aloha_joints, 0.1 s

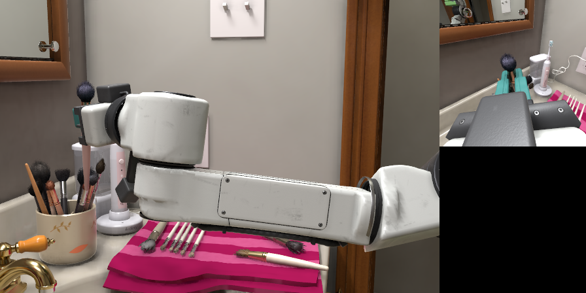R joints -106 44 54 68 -117 -50 73, 670 578 256, 99 13 -3, 13 -98 12, 13. Torso joints 443. Camera -27 770 322, 85 -50 -15, -51 -86 0
[-1.850, 0.767, 0.938, 1.192, -2.039, -0.874, 1.280, 0.14, 0.443]

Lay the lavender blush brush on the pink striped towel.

[-1.934, 0.762, 1.020, 1.305, -1.963, -0.799, 1.095, 0.10, 0.443]
